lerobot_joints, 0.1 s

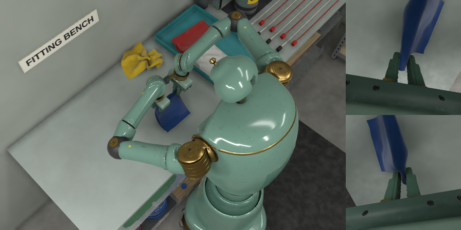R joints 104 27 -106 112 107 -80 19, 468 -52 896, 6 14 -99, 100 0 6, 12. L joints 77 28 -75 113 108 -117 29, 468 66 895, 5 -10 -99, -100 0 -5, 16. Torso joints 289. Base. Camera -160 648 2330, 34 -36 -87, -72 -69 1
{"right_j1.pos": 103.9, "right_j2.pos": 26.7, "right_j3.pos": -105.6, "right_j4.pos": 112.4, "right_j5.pos": 106.6, "right_j6.pos": -79.9, "right_j7.pos": 19.1, "right_grip.pos": 11, "left_j1.pos": 76.8, "left_j2.pos": 27.8, "left_j3.pos": -74.7, "left_j4.pos": 112.8, "left_j5.pos": 108.4, "left_j6.pos": -116.7, "left_j7.pos": 29.1, "left_grip.pos": 15, "t1.pos": 289.2, "forward.pos": 0.0, "left.pos": 0.0, "turn_left.pos": 0.0}

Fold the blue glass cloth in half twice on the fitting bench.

{"right_j1.pos": 105.5, "right_j2.pos": 26.6, "right_j3.pos": -104.8, "right_j4.pos": 111.4, "right_j5.pos": 106.5, "right_j6.pos": -80.8, "right_j7.pos": 18.6, "right_grip.pos": 9, "left_j1.pos": 78.8, "left_j2.pos": 27.2, "left_j3.pos": -74.0, "left_j4.pos": 111.9, "left_j5.pos": 107.9, "left_j6.pos": -117.3, "left_j7.pos": 28.5, "left_grip.pos": 12, "t1.pos": 289.2, "forward.pos": -0.2, "left.pos": 0.0, "turn_left.pos": 0.0}
